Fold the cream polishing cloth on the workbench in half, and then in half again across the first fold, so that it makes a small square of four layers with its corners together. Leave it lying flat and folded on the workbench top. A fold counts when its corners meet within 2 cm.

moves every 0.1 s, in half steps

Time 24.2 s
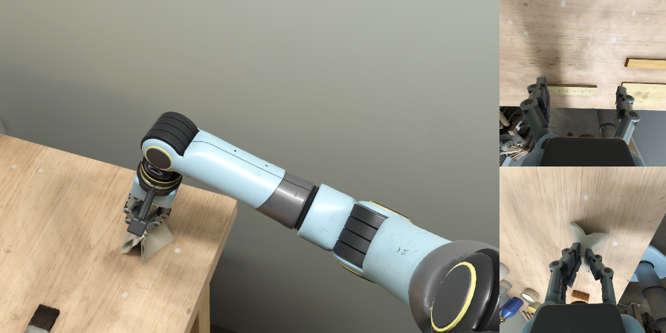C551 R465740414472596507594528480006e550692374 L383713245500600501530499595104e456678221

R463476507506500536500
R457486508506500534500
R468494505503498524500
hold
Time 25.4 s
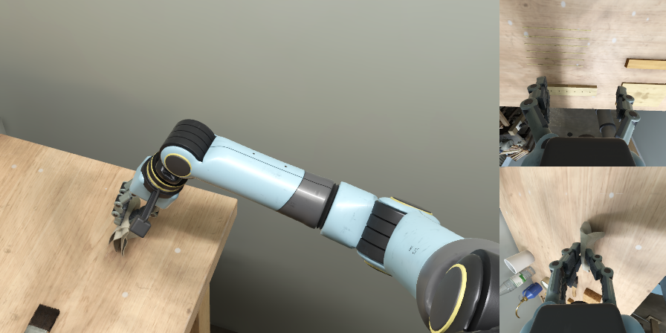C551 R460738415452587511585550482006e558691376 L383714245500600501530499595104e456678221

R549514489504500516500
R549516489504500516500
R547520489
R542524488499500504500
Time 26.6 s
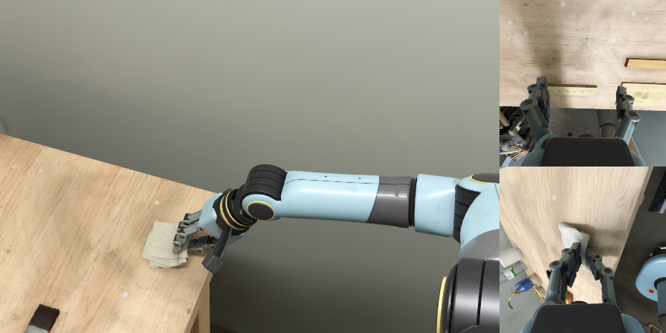C551 R483751410444582512580558483006e587681379 L383713245500600501530499595104e456678221

hold
hold
R500498502500490500500
R500498502500482500500
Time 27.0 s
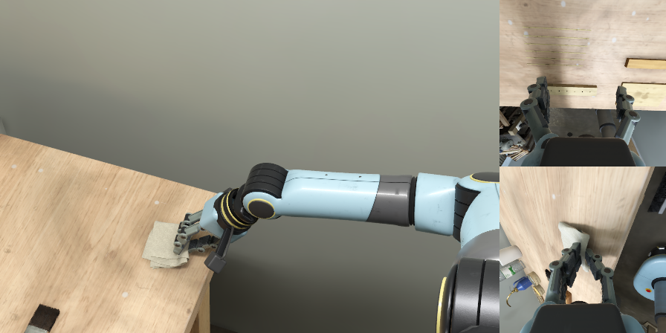C551 R483751410444582511580557485006e587681379 L383713245500600501530499595104e456678221

R500498502500476500500
R500498500500476500500
R500498500500476500500
R500498502500478500500
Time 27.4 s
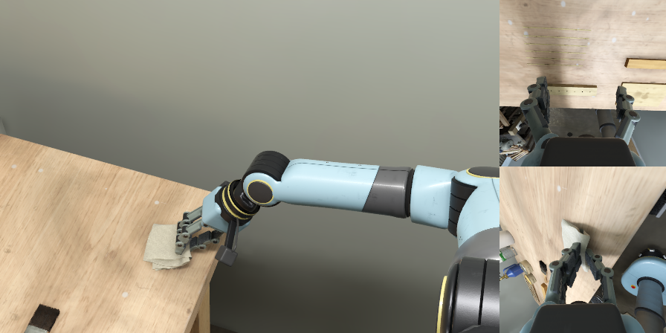C551 R483751411443582500582557500006e586680381 L383713245500600501530499595104e456678221

R500500500500486500500
R500500500500494500500
hold
hold
R502500500500500500520
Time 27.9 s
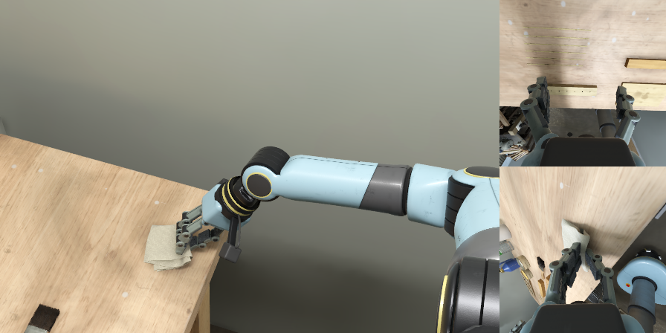C551 R483751411443582497582557504006e585680381 L383713245500600501530499595104e456678221

R506496499
R516482500502500489500
R523470501501500479500
R518474500502500471500
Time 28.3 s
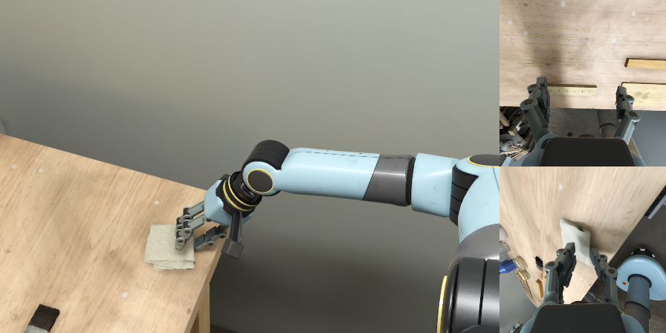C551 R485748411449586498586551504026e586675384 L383713245500600501530499595104e456678221

R508486498501500469500
R494492499501500469500
R482496500501500467500
R471498498501500469500
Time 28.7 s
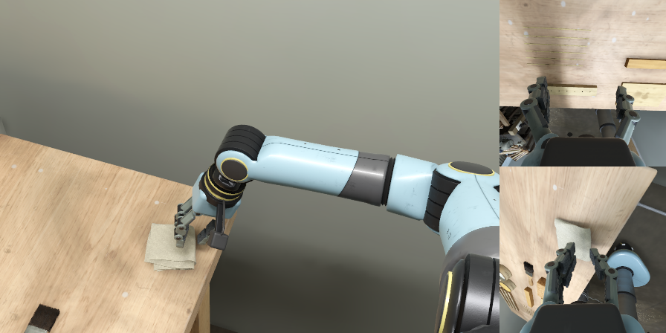C551 R485746411469595499595531505026e576682382 L383713245500600501530499595104e456678221

R462498496502500471500
R472498496502500481500
hold
hold
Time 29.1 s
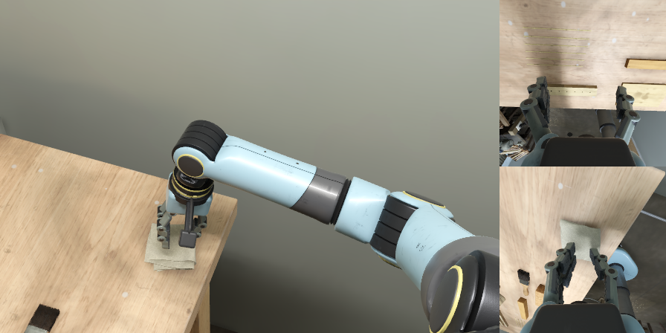C551 R480746411482598500598518505026e563690377 L383714245500600501530499595104e456678221

hold
hold
hold
hold
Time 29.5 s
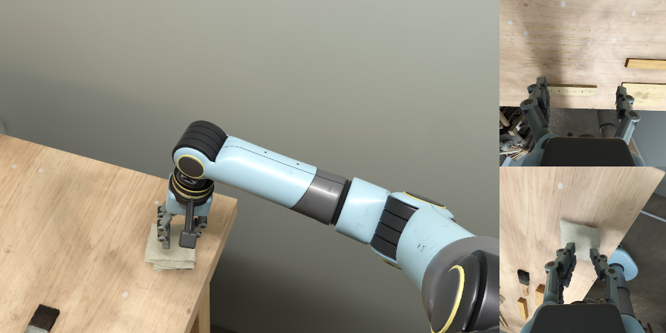C551 R480746410482598500598518505026e563690377 L383714245500600501530499595104e456678221

R500498498
hold
hold
hold
R502498500503482497500
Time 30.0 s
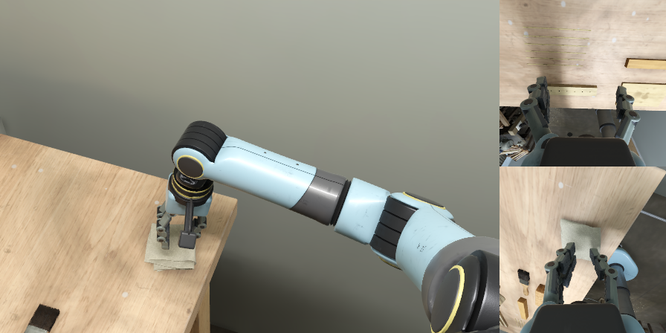C551 R480746410482598500598518505026e562690377 L383713245500600501530499595104e456678221

R502498500507464496500
R502500498509450494500
R503500497511444493503
R503500497509438494500
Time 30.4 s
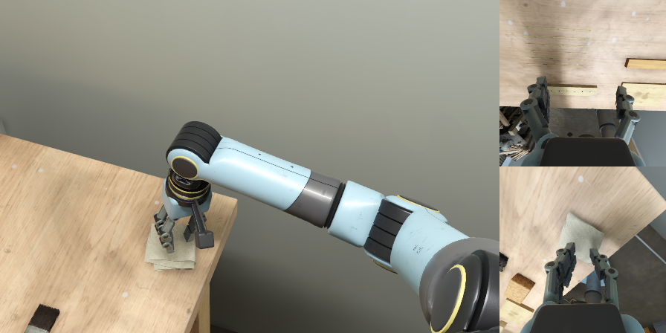C551 R480746410486599500590512542029e560691376 L383713245500600501530499595104e456678221

R505498497509434494500
R505498497509428494500
R505498497509424494500
R503500497507420494500
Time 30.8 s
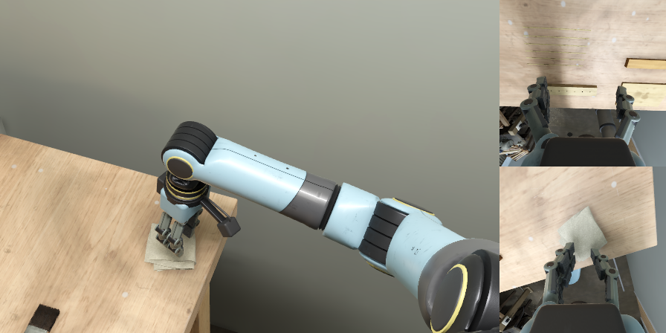C551 R481746409491600500557505582029e559692376 L383713245500600501530499595104e456678221

R504500499507418494500
R506500499507416494500
R505498497505414495503
R505498495505414497500
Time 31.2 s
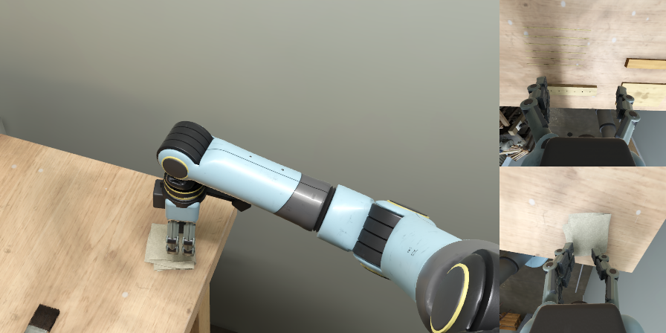C551 R482746409495600500499500600032e557692375 L383713245500600501530499595104e456678221

R505500495506414499500
R507504496504414501500
R505504497504416501500
R505506497504418501500
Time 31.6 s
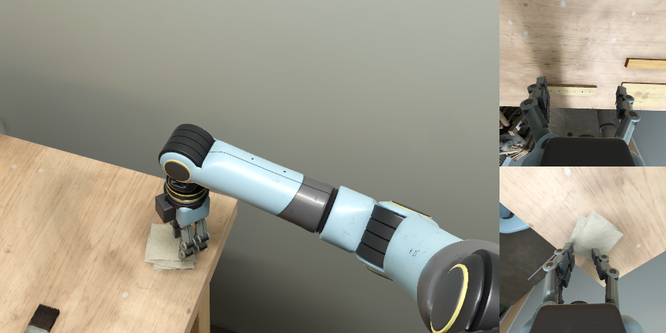C551 R483746408495600500448498585032e558692375 L383713245500600501530499595104e456678221

R505506497504420499503
R505508497504426499500
R503508497504430501500
R503508497502436502500
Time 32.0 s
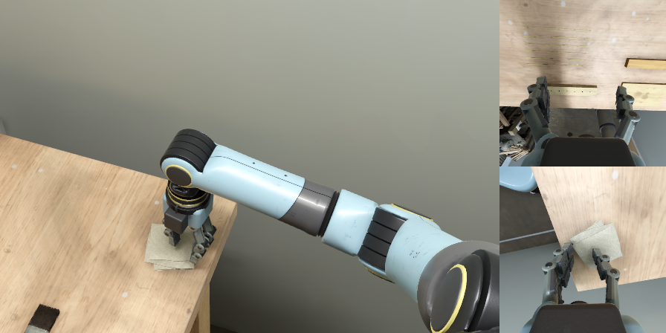C551 R484748408496600500409496540035e559693374 L383713245500600501530499595104e456678221

R503506497502440502500
R503506497502448502500
R504506499502456500500
R502504500502474500500
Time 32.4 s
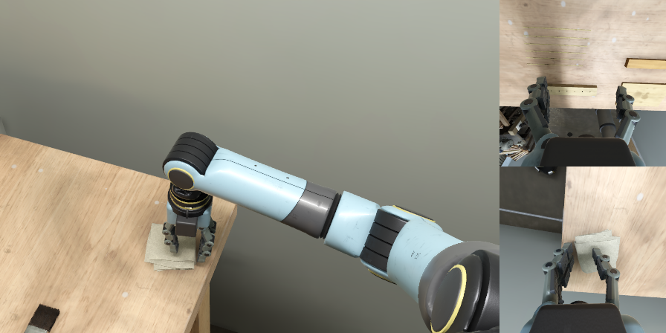C551 R485750407496600500400496506035e559693374 L383713245500600501530499595104e456678221

hold
hold
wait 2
R502498500
R504498501
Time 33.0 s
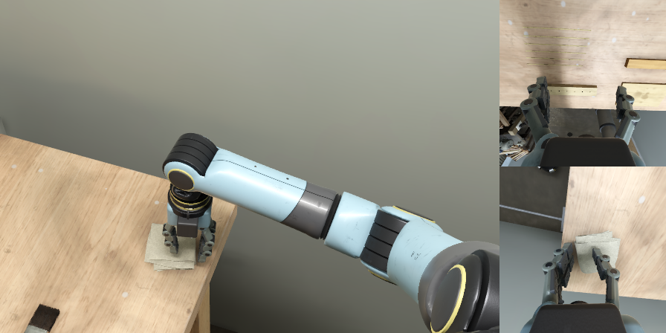C551 R485750407496600500400496505035e559693374 L383713245500600501530499595104e456678221

hold
hold
hold
R500502498
R500506498
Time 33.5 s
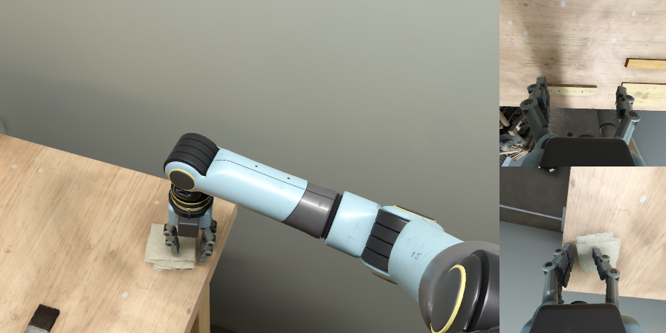C551 R485750407496600500400496505035e560693374 L383713245500600501530499595104e456678221

R498510498
R498510498
R500510498
R500510500
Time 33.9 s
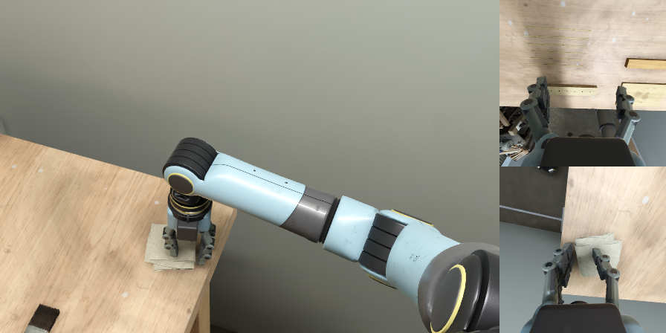C551 R484752407496600500400496505035e559694373 L383713245500600501530499595104e456678221

R502510500
R500508500
R500508500
R500508500
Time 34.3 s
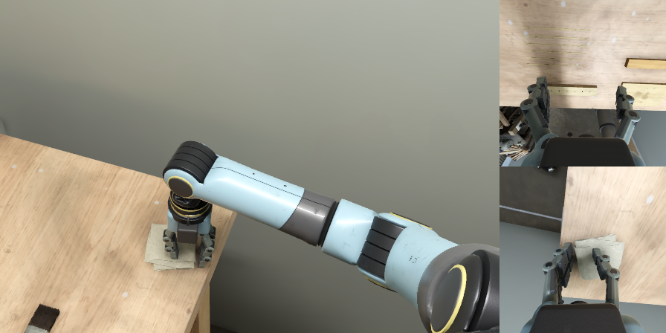C551 R484754407496600500400496505035e558695372 L383713245500600501530499595104e456678221

R502508498
R502498500
R502498500
hold
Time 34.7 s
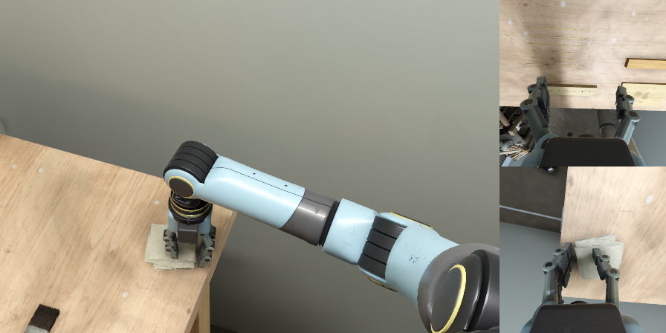C551 R484754407496600500400496505035e559695372 L383713245500600501530499595104e456678221

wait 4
R500502500
R500502500500502500500
hold
R502502500500500500496
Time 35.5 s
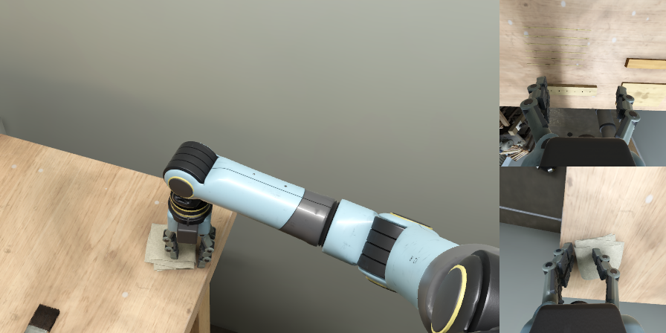C551 R484754407495600500400495506035e558695372 L383713245500600501530499595104e456678221

R504504499
R508504498500500498493
R510502500
R510504500500500498495
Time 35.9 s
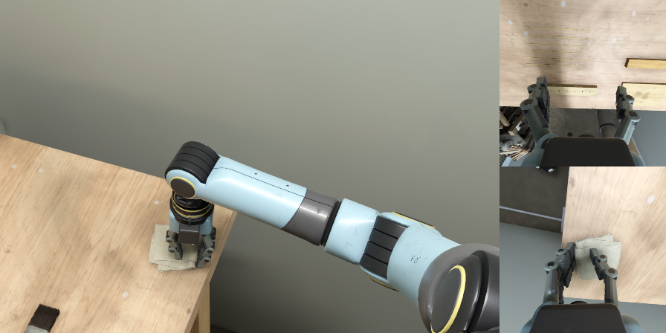C551 R485754407496600500400496506024e559695372 L383713245500600501530499595104e456678221

R508504500500500500500
R508504500500500500496
R508504500
R508504498500500498497
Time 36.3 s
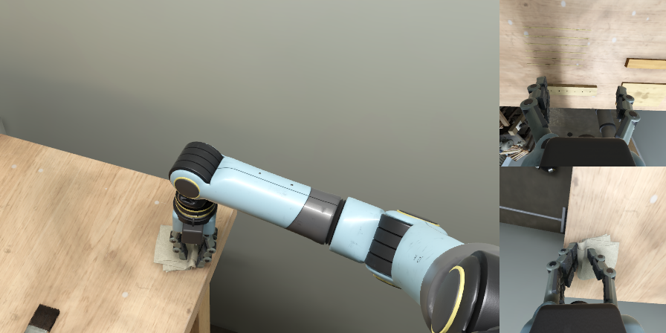C551 R486754407495600500400495506016e561694373 L383713245500600501530499595104e456678221

R506504499
hold
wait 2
R500504500500500498506
R494504501
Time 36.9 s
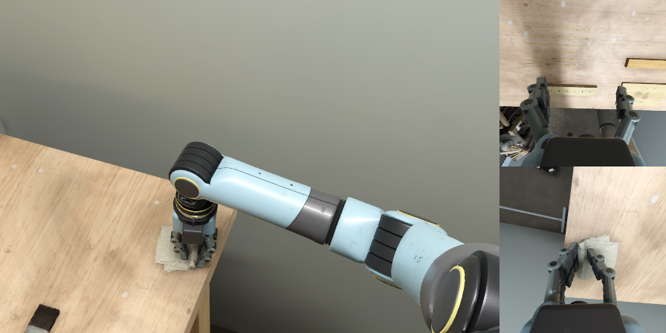C551 R486754407496600500400496506018e561694373 L383713245500600501530499595104e456678221

R488502501500500500512
R484502502500500500500
R484502500500500500506
R482500500
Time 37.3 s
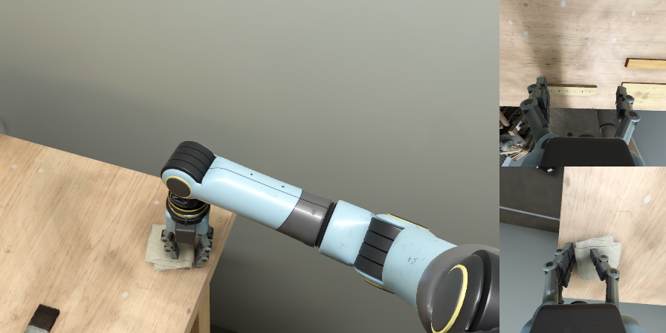C551 R484754407496600500400496506032e557695372 L383713245500600501530499595104e456678221

R486500501
hold
hold
R500502500
hold
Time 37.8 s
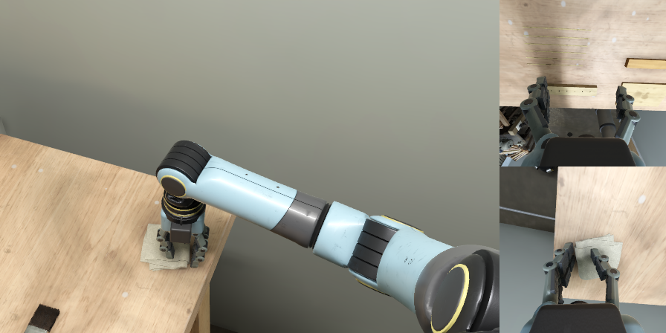C551 R482754407495600500400495506032e555696371 L383713245500600501530499595104e456678221

R500492498
R500478498
R496468501500510500500
R490468500500530498500
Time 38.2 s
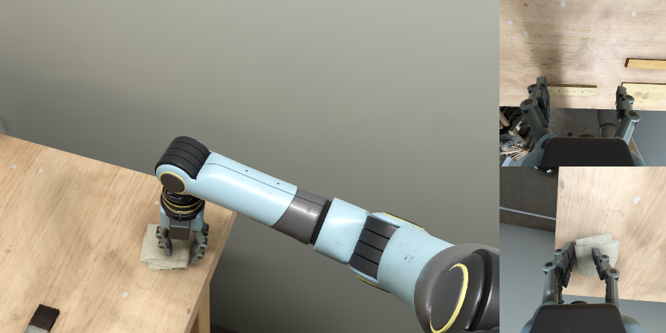C551 R481751407495600500400495508033e556695372 L383713245500600501530499595104e456678221

R482476500500552498500
R477488499498566498500
R475496498498576498500
R472498496498582498500
